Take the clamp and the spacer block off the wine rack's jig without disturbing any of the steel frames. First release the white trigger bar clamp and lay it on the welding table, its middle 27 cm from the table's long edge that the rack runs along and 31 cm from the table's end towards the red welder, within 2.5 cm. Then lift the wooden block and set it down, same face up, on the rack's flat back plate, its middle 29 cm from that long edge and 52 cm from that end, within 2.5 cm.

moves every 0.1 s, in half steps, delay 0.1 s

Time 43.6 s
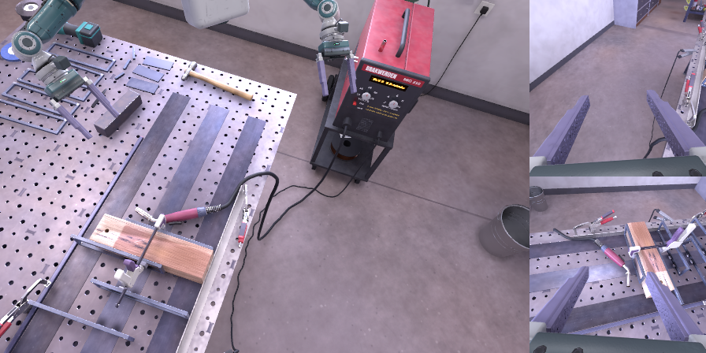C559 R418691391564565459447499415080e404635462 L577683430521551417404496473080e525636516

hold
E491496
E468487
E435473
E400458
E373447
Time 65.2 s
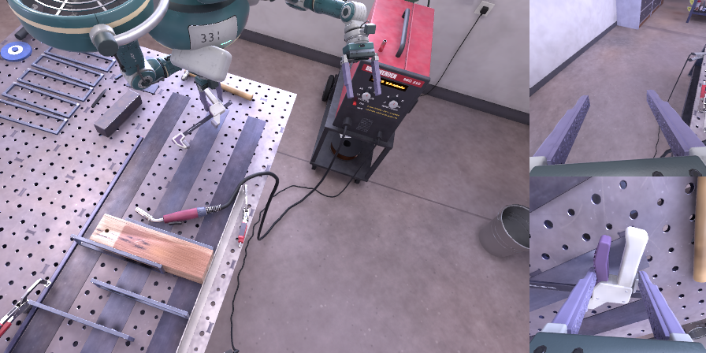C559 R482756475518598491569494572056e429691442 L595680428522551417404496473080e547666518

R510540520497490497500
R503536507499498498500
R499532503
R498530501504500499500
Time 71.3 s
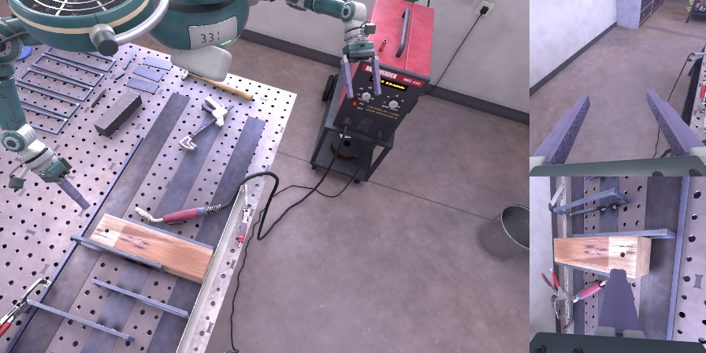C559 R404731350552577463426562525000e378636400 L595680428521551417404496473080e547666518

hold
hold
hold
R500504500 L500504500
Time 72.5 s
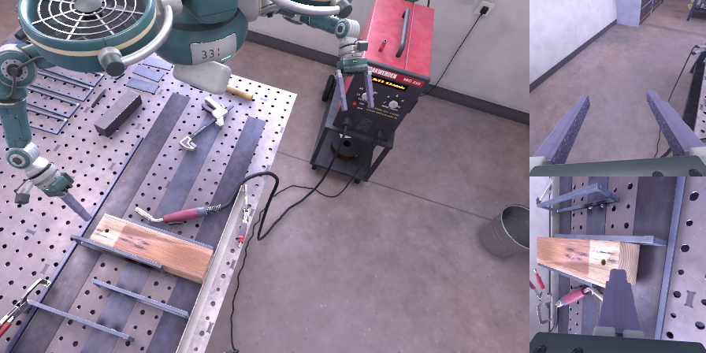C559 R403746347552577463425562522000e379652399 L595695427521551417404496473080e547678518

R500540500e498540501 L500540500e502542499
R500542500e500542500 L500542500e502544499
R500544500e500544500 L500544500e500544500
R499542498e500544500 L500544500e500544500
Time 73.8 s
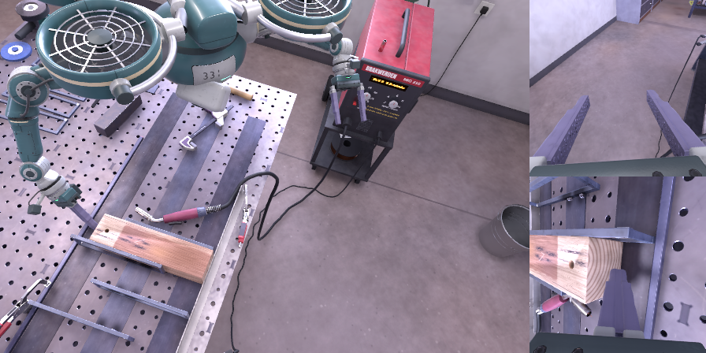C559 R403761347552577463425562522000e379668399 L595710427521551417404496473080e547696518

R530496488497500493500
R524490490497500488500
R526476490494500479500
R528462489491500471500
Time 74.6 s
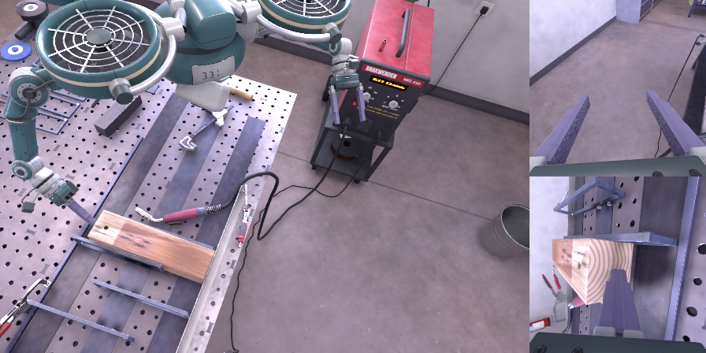C559 R407752346568560458441579518000e379670399 L594710428521551417404496473080e547696518

R532462488489498468500
R530470488492500475500
hold
R524492490496500491500
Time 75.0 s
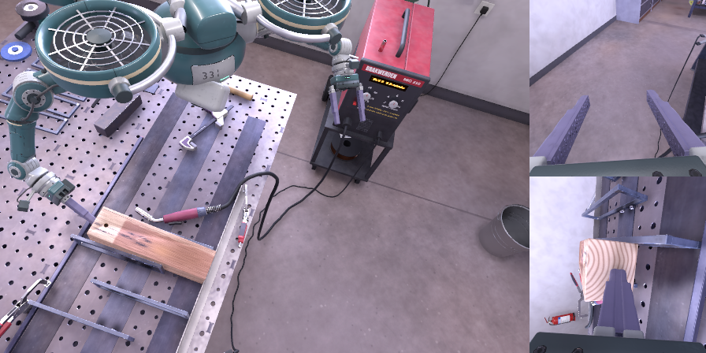C559 R408746345577546455455588514000e380673399 L594710428521551417404496473080e547696518

hold
hold
R522494491498500494540
R524490490497500493540
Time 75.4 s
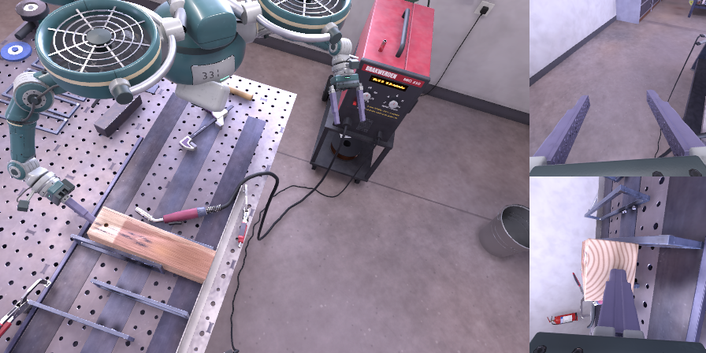C559 R408745345577545456456589513000e380673399 L594710428521551417404496473080e547696518

R524486490499500492540
R524484490497500493540
R524482490498500494540
R524482490498500494540
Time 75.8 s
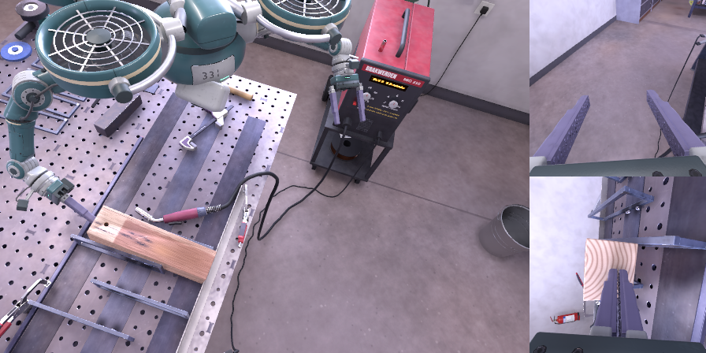C559 R409743345578543455457590512007e379672399 L594710428521551417404496473080e547696518

R527480492498500494533
R531478490497500493500
R532476489497500488500
R536476488495500483500
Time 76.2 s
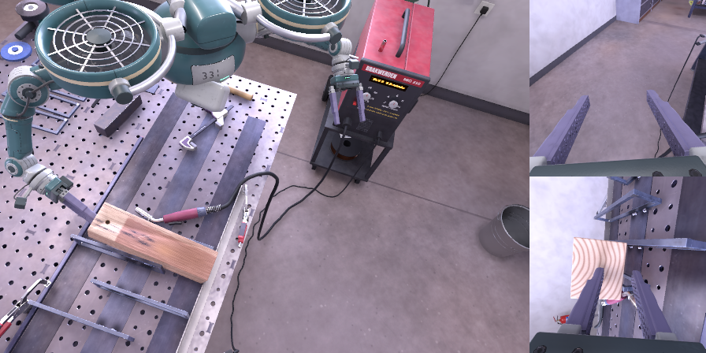C559 R410739345579541455460591512042e379669400 L594710428521551417404496473080e547696518

R537480490495500481500
R535484491494500479500
R535488491494498474500
R535490491493498472500
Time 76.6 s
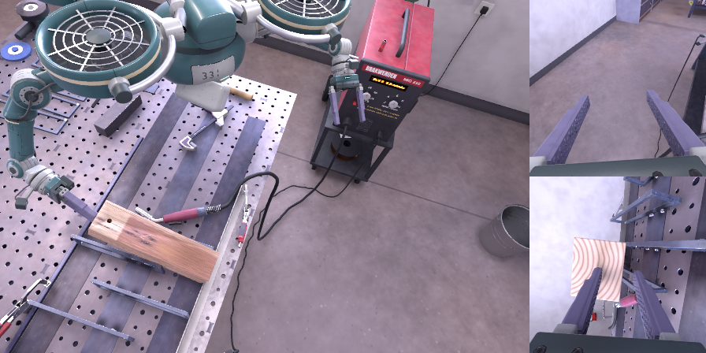C559 R412734344584528453472596508043e379671399 L594710428521551417404496473080e547696518

R535492491492500473500
R535496491492500475500
R533498491494500474500
R531502492495500476500
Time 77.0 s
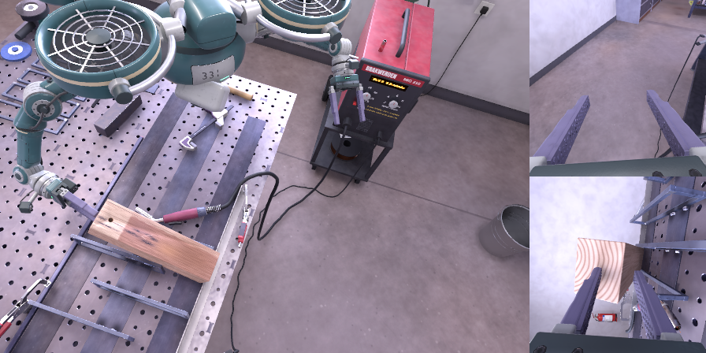C559 R415732343587509452491600502045e382681399 L594710428521551417404496473080e547696518

R525500492496500484500
R519498495
R516496496
R510494498
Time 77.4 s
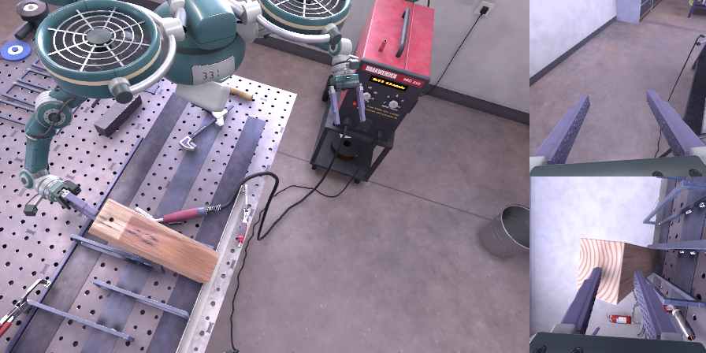C559 R416730343588499452501600499045e386688399 L594710428521551417404496473080e547696518

R508492499501500504500
R504490499
hold
hold
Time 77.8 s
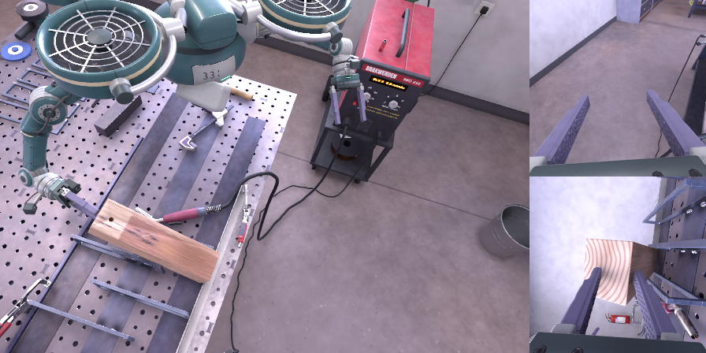C559 R417729343588501452500600500045e384684399 L595710428521551417404496473080e547696518

hold
R501490497500500500535
R501486497
R499484498
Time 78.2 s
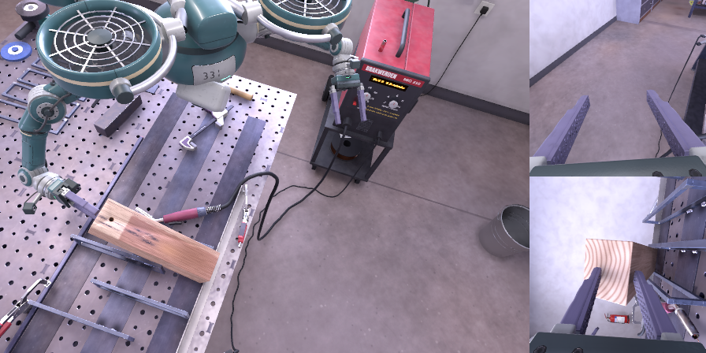C559 R417728343588501452499600501045e383683399 L595710428521551417404496473080e547696518

R499486498500500500500
R502490499501500504500
R506492498502500510500
R509496496503500514500
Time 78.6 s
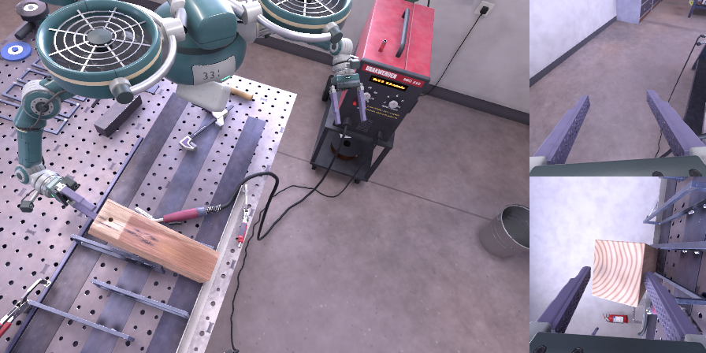C559 R416726343588504452496600502080e381679399 L594710428521551417404496473080e547696518

R509498496504500516500
R511502496507498523500
R513504495509500529500
R517504495509500529500
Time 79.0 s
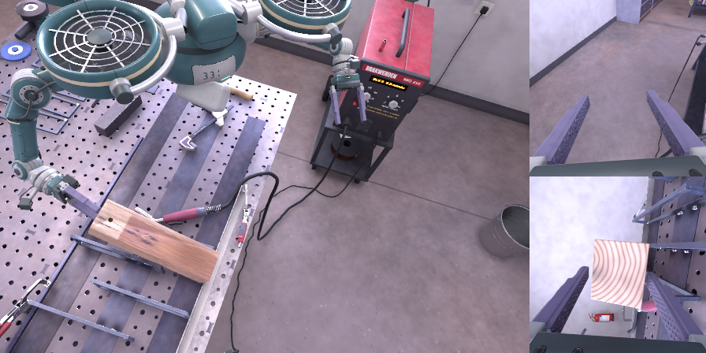C559 R418726342586519453481598506080e379671399 L595710428521551417404496473080e547696518

R523508493507500523500
R533510491504498516500
R541514488
R544516487501500502500
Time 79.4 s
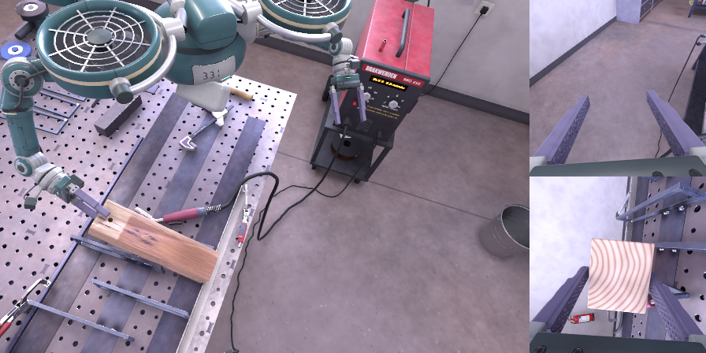C559 R423729341582535454465593510080e377662401 L594710428521551417404496473080e547696518

R550518485500500500500
R552516486499500498500
R550516485499500498500
R546514486
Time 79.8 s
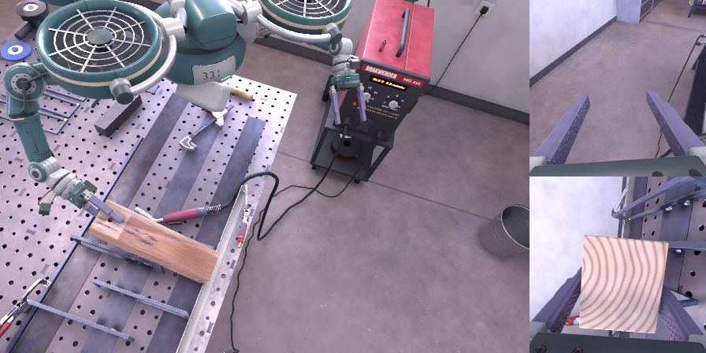C559 R430732339580538454463592511080e378665399 L594710428521551417404496473080e547696518

R544514487
R531508492
R516502496
hold
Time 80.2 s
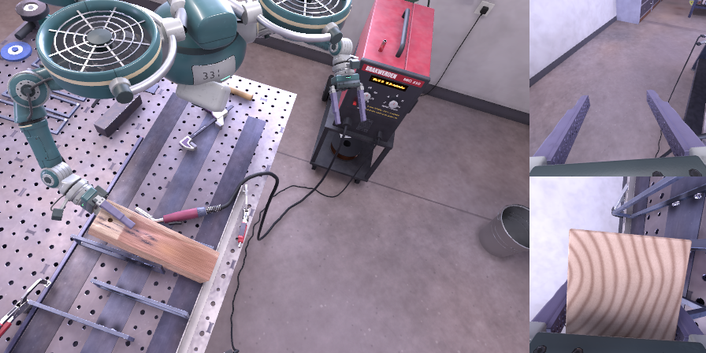C559 R436735337580538454463592511080e380669398 L594710428521551417404496473080e547696518

hold
R506498498499500498460 L502498499500500500460
R506498498499500498460 L502498499500500500460
R506496498499500498460 L502500499500500500460
R506496498500500496460
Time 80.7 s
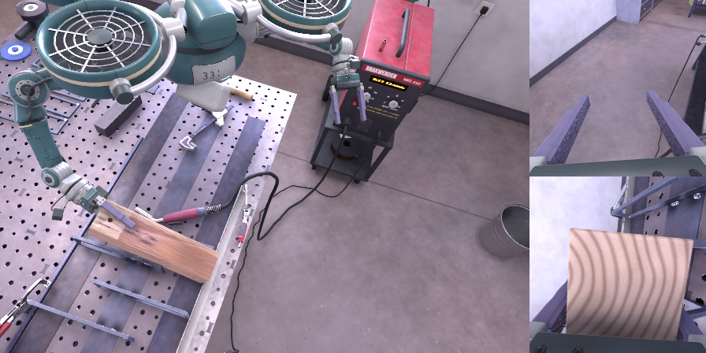C559 R437735337580539454462592511075e380669398 L595710428521551417404496473080e547696518

R506494498500498496490 L499500498500500500460
R506494498498498494490 L501498497500500500460
R506494498498498494490 L502498499500500500460
L502500499500500500460
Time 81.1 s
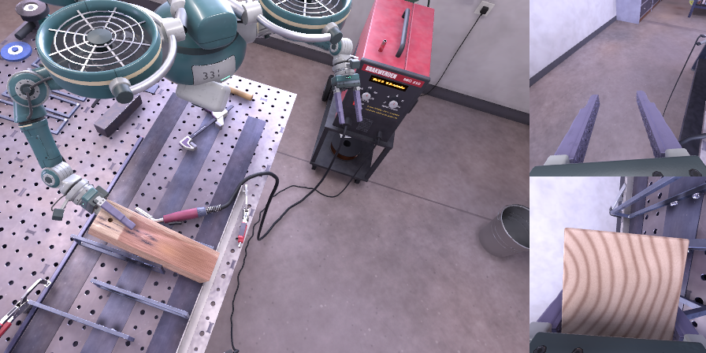C559 R437735337580539454461591511074e380669398 L594710428521551417404496473047e547696518

L500500500500500500462
hold
hold
L501500497
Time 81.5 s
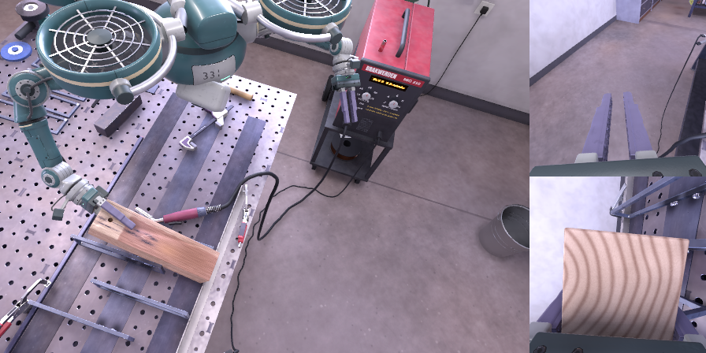C559 R437735337580539454461592511074e380669398 L595710428521551417404496473011e547696518

hold
hold
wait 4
R506490498
R502476499499500496500
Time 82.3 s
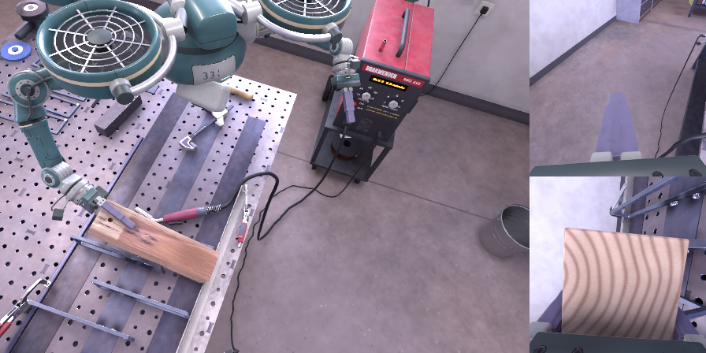C559 R437735337580539454461592511074e380669398 L595710428521551417404496473000e547696518

R500458500 L497500499
R491444499498498490500 L481504495500508500500
R486434501495498481500 L459508488499516498500
R477438507492500473500 L435514483499528498500
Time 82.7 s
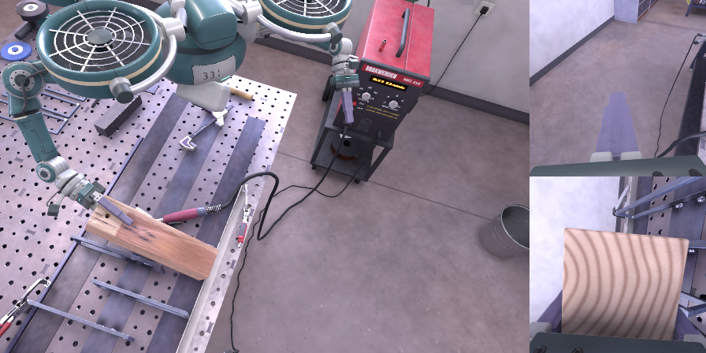C559 R436728337580540455461591512074e378663399 L592710427519551416403496476000e547696518

R474446517489500468500 L417518479501534497500
R483466543493494471500 L408520478502538499500
R496486571493488477500 L406520479502538499500
R508502591496486484500 L406520479502540499500
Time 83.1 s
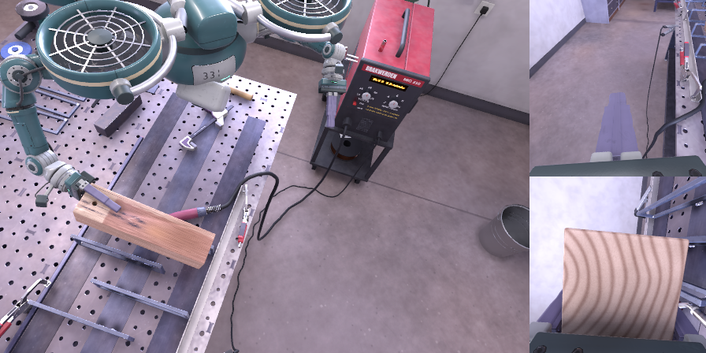C559 R431720344586524455477597507074e377660401 L576714423500552414400498499000e545697519

R513510594497486486500 L406522479501540497500
R518514594497486488500 L406520479501540497500
R518520594497484488500 L406520479502540499500
R518524590498486490500 L409520482502540499500
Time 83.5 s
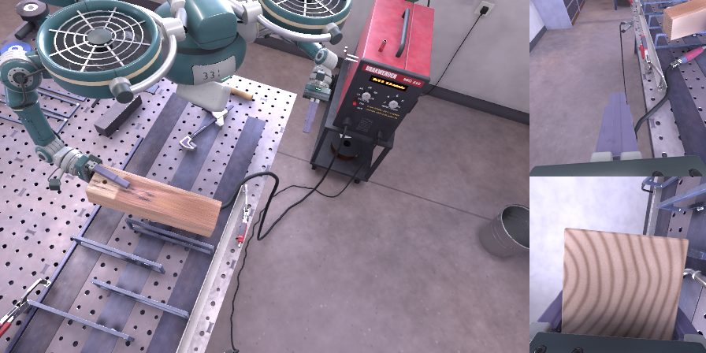C559 R434723362591519463481598503074e377659402 L557718420478553418403499526000e545697518

R517530588500486489500 L407520483502540499500
R516532584500486489500 L405520483499540498500
R516536584498486490500 L407520481499538498500
R517536581498488490500 L407520483502538499500
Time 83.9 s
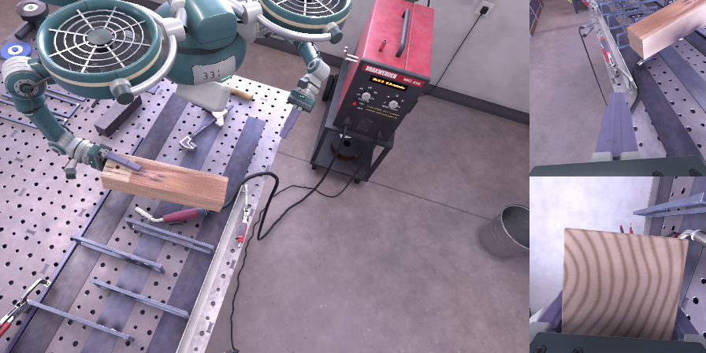C559 R437731379594517472483599502074e377664402 L538722416457554428414500551000e550698514

R516536580498488490500 L408520485502540499500
R516536580500488489500 L408520485501540497500
R514536578500488489500 L408520485501540497500
R513536572500490489500 L408520485502538499500
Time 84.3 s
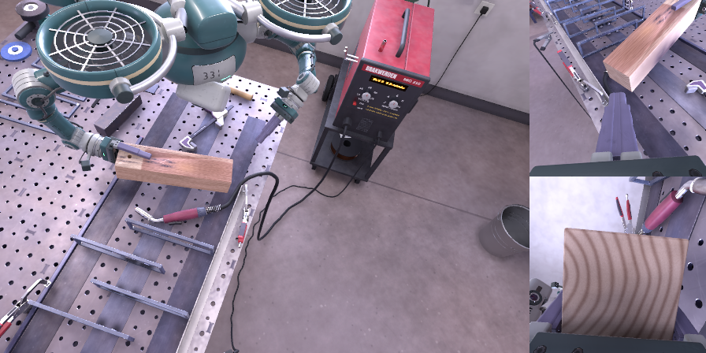C559 R440739396597515479485599500074e378674402 L519727413440555442431501573000e555700505

R511536560500490489500e518562508 L411520486502538499500
R509534539e522562506 L410520484501540497500
R505530519500496489500 L414522484501538497500
R501526504 L428532487502532499500
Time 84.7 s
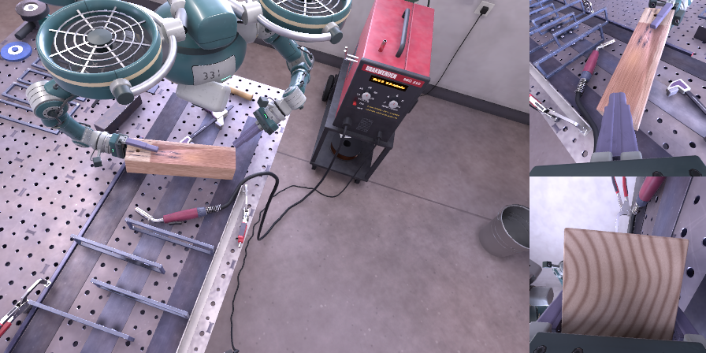C559 R442748406598513485487599500074e381685404 L501731411427557462453500589000e555708490

R500524500 L448544493502522499500
R500522500499500492500 L473548496500512500500
R502520499 L488544498
R500512500 L500528500
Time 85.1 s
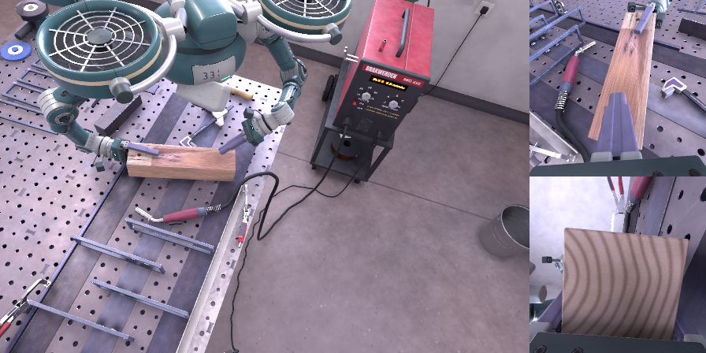C559 R441754407599509486491600499074e384693405 L492739409423557472466500594000e550713480

R500504500 L502512499
hold
R499500498
R499500498500500500500
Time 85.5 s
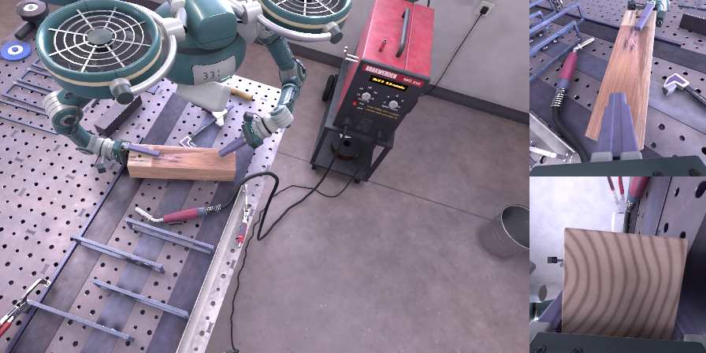C559 R442755407599508485492600500074e386696406 L492742410423557472466500594000e549713480

hold
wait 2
R500502500498500501514 L500510500
L500520500
L498526501
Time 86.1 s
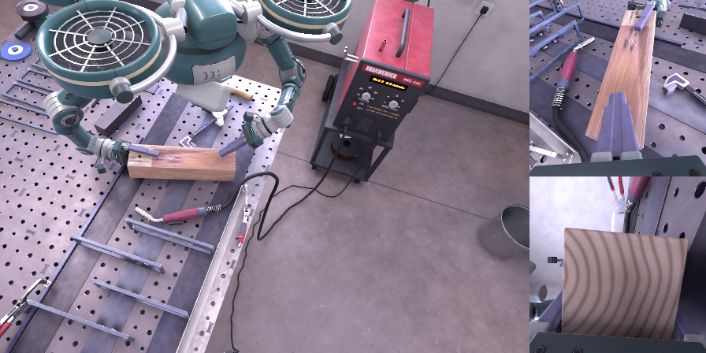C559 R442755407599507486493600500074e386696406 L492743409423557472466500594000e549713481

L500526500
L500528500
R497500499 L500526500
R485496500501500502500 L500516500
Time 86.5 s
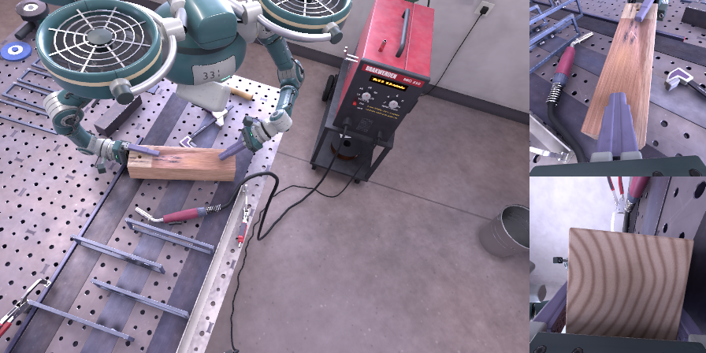C559 R442755407599508486492600499080e386696406 L492748409423557472466500594000e547714481

R472496500500500504500
R460496501498500507500
R453498501499500509500
R449500501500500511500
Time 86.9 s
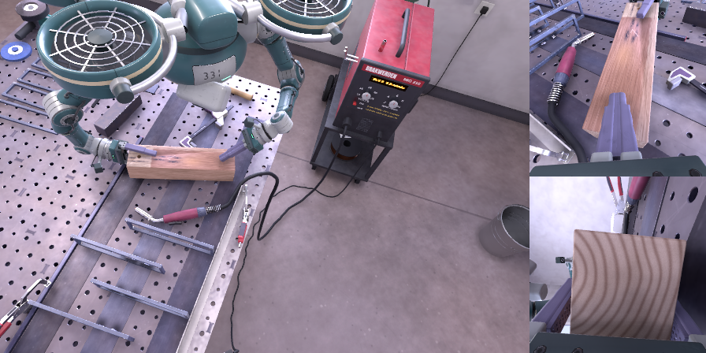C559 R438755407599509485491600499080e385695407 L492748409422556471466501594000e547714481

R449502501501500513500 L497514503
R452502499499500513500
R455502500499500513500 L497514503
R457502500500500515500
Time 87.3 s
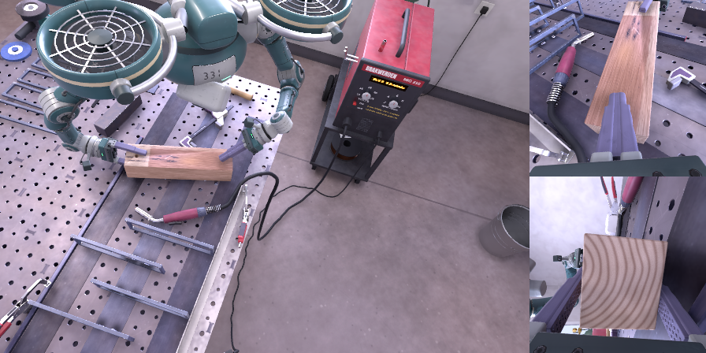C559 R430755407598514485485599499080e383693408 L492748409422556471466500594000e547714481

R463502499500500515500
R468502500500500517500 L497514503
R467502502498500518500
R467504502499500520500
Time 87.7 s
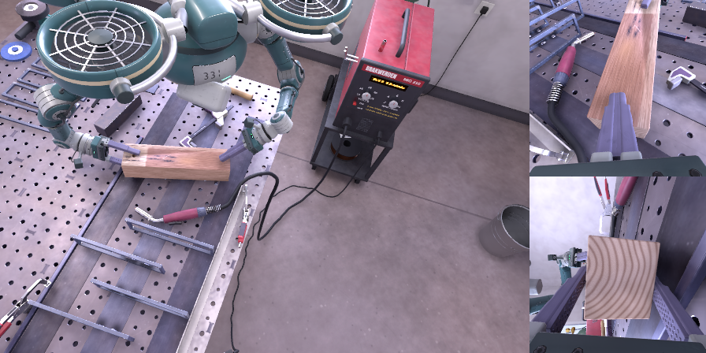C559 R424755407597521485479598499080e382690407 L492748409422556471466500594000e547714481

R465504503497500520500
R466502501498500522500 L498514505
R468502500498500522500
R472504500
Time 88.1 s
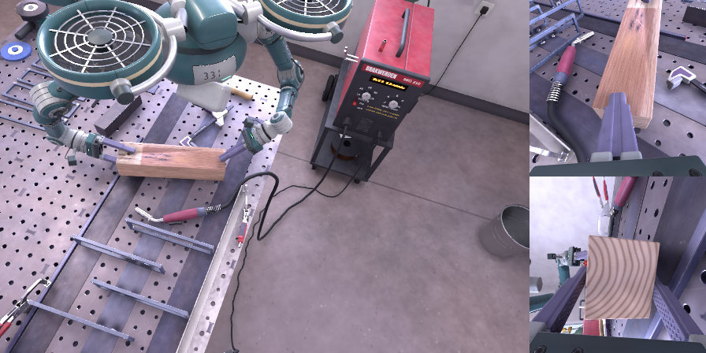C559 R420754407596523485476597498080e380688407 L492749409422556472466500594000e547714481

hold
hold
hold
hold
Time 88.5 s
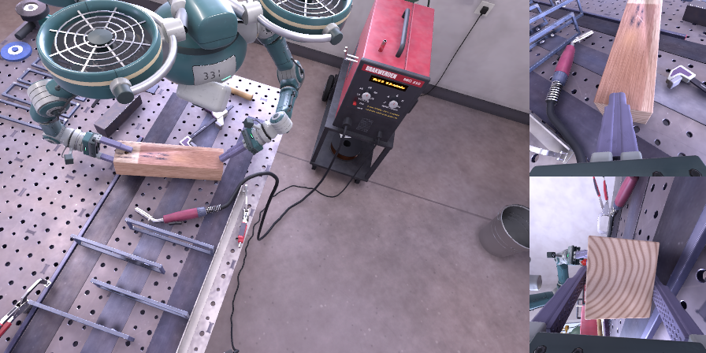C559 R419753407596524485475597496080e380687407 L492749409422556472466500594000e547714481

R488508498504502509500
R492506497504502500500
R499502496505502491500
R509500494505502485500
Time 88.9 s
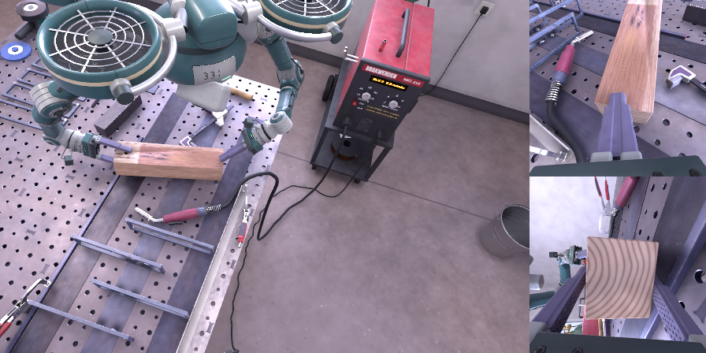C559 R418753407597522486478597497080e381689408 L492749409422556472466500594000e547714481

R525498497504500483500
R539500500502500488500
R544502502502500493500
R546504503
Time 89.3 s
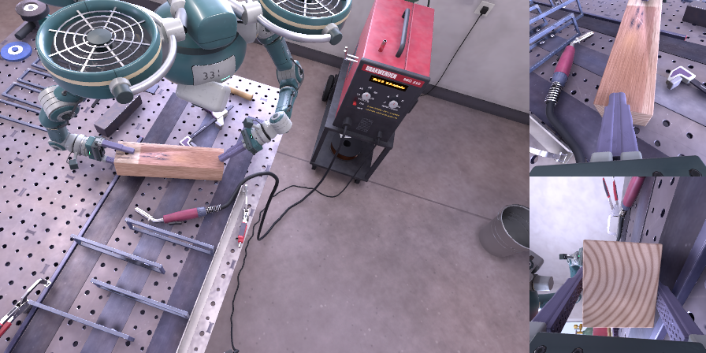C559 R423753406598513486487599499080e383694409 L492749409422556472466500594000e547714481

R546502503500500496500
R544502502500500496500
R531502503
hold
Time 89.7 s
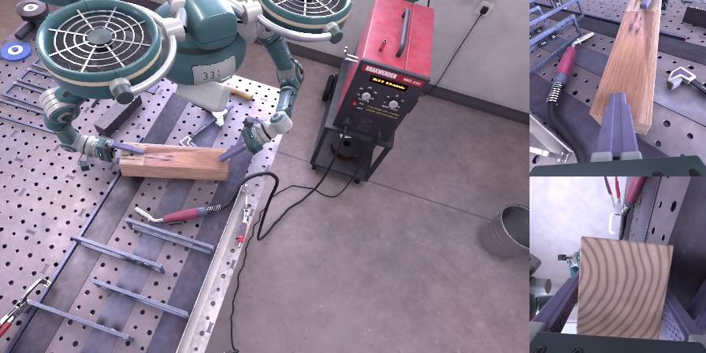C559 R430754407598511486489599499080e384694408 L492748409422555471466501594000e547714481

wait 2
R500498500
R500498500500500500460
R500498500500500500460
R500500500500500500460
